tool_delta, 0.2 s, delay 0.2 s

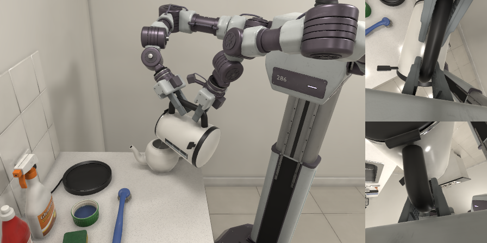R 37 445 840, 57 69 -45, 61 2 80, 24. L 70 451 818, -31 92 25, 60 -2 80, 23. Camera 740, 2 49 87, 100 -5 0

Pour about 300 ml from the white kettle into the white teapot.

R500501496499498501476 L503500496500499500477
